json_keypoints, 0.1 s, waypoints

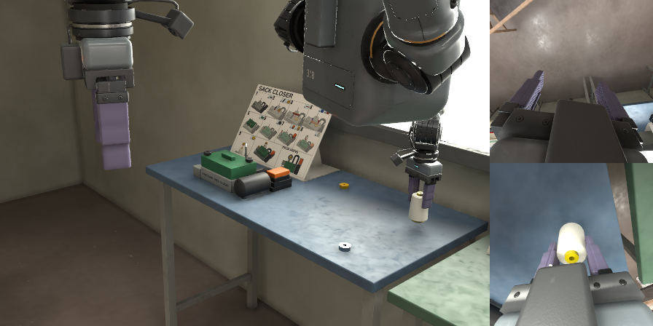R -353 -255 910, 0 0 -100, -12 99 0, 47. L 541 374 1353, 0 0 -100, 0 -100 0, 94. Base. Camera 587 1011 1550, -29 -90 -33, -95 31 1
{"right": {"points": [-352.4, -254.5, 1030.3, -349.0, -288.1, 910.3, -356.9, -221.5, 910.2]}, "left": {"points": [540.6, 374.0, 1473.3, 540.7, 317.0, 1353.3, 540.7, 431.0, 1353.3]}, "base": [0.0, 0.0, 0.000]}

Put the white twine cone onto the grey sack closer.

{"right": {"points": [-354.3, -254.2, 1052.3, -351.0, -283.0, 932.4, -357.7, -226.1, 932.2]}, "left": {"points": [540.4, 374.0, 1473.4, 540.4, 317.0, 1353.4, 540.4, 431.0, 1353.4]}, "base": [0.5, -0.4, -0.001]}
